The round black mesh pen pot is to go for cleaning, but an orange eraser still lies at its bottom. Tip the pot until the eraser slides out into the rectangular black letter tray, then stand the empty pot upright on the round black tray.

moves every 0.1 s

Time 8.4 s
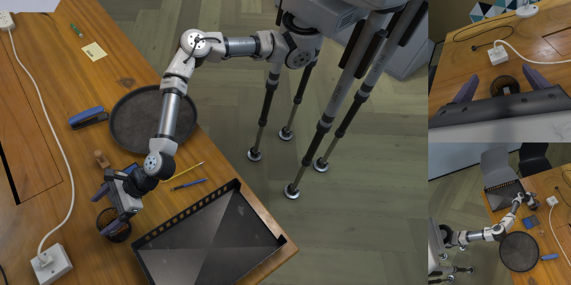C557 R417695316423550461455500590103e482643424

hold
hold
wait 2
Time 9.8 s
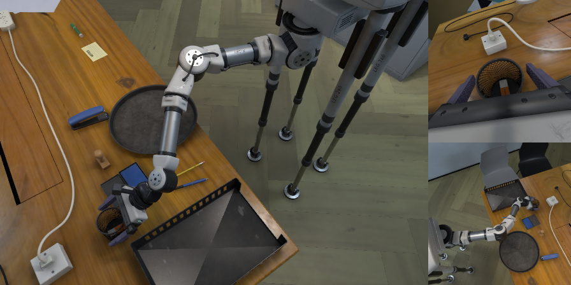C557 R416715316422550461455500590110e481655421

R500505500
R500502500
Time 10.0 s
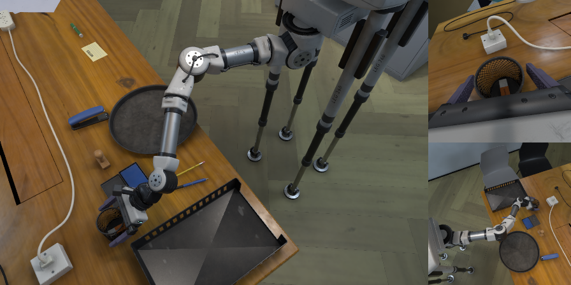C557 R416716316422550461455500590110e481656421

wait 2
R500500500500500500460
R500500500500500500460
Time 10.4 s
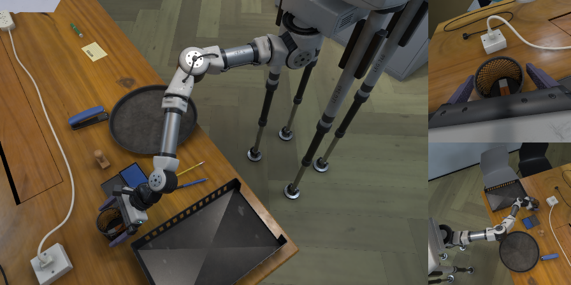C557 R415716316422550461455500590110e481656421

R500500500500500500460
hold
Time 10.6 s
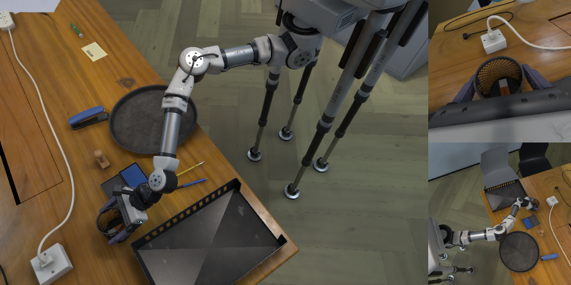C557 R415716316422550461455500590087e481656421

R500500500500500500460
R500500500500500500460
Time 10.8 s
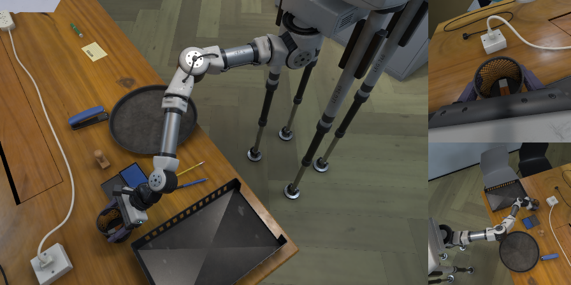C557 R415716316422550461455500590079e481656421

R500500500500500500490
R500500500500500500490
R500500500500500500490
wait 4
R500495500
R500488500
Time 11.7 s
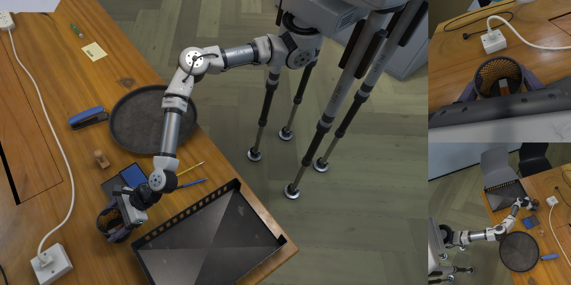C557 R416716316422550461455500590079e481656421

R500477500
R500468500
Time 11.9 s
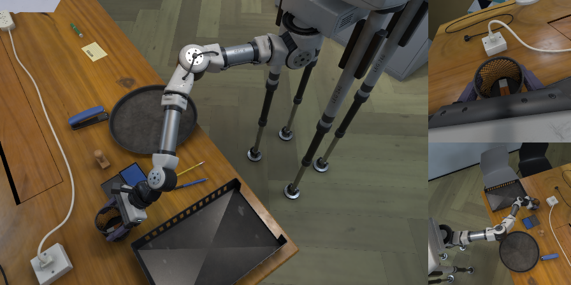C557 R416711316422550461455500590079e481653422

R499464500
R499466500
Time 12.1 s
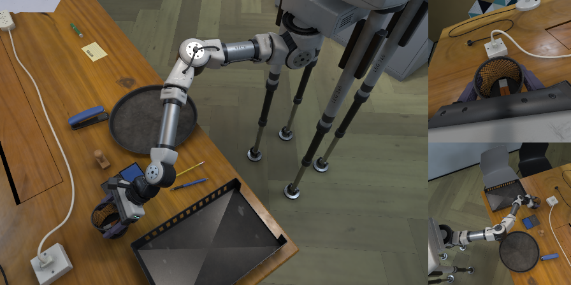C557 R416704316423550461455500590079e482649422

R500474500
R500484500
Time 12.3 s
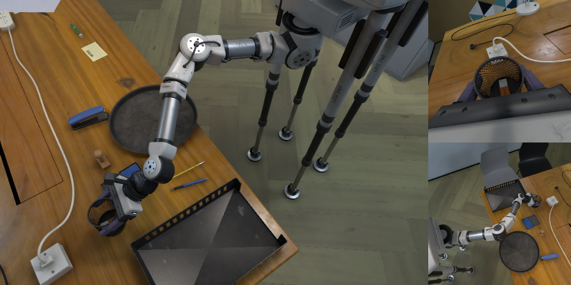C557 R416698316423550461455500590079e482645423

R500492500
hold
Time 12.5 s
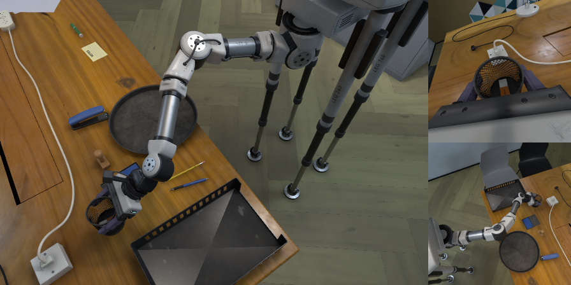C557 R416696316423550461455500590079e482644423

hold
hold
R503496499499501500500
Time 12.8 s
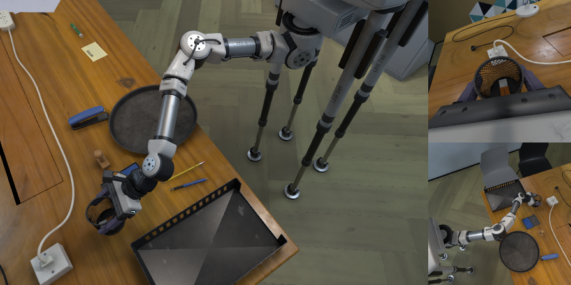C557 R416696316423550461455500590079e482644423

R507490497497502499500
R515483494495505498500
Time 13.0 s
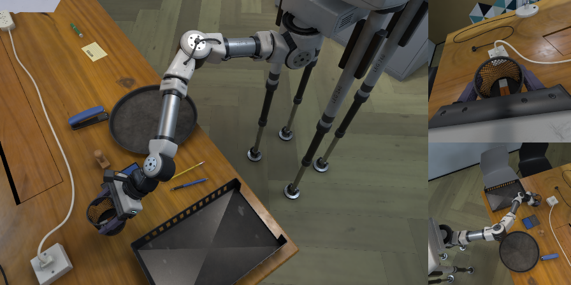C557 R417694315422550461457502590079e482644423

R524478491492508496500
R534479486489510495500
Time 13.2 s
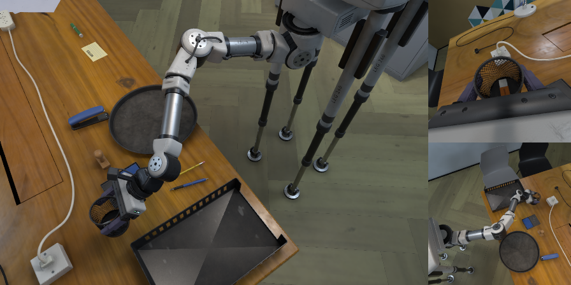C557 R422690313422550463462508592079e483641422

R540482484488512495500
R544487483487513496500
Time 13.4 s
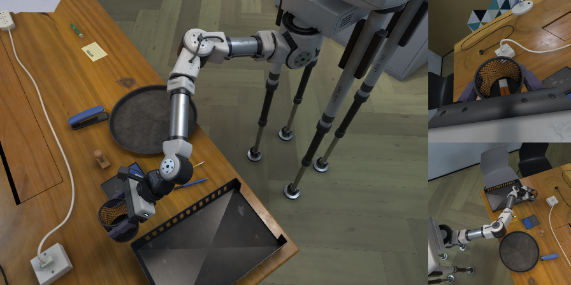C557 R430686310421550465470518594079e485640419

R544492483486513495500
R543497483485513495500
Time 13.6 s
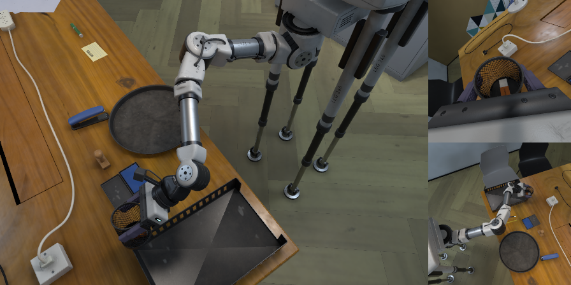C557 R440684307419549467480529594079e486640415

R541500484485514495500
R540502485485514495500
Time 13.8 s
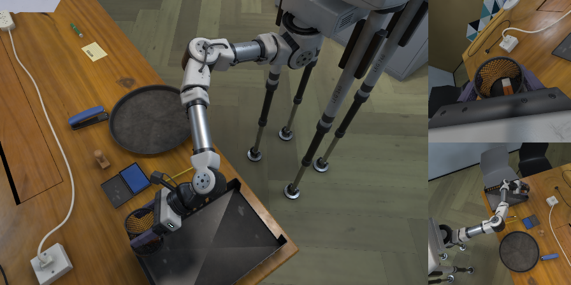C557 R449684303418548470491540591079e488642410

R537504486484513495500e509514476
R534506486483513495500
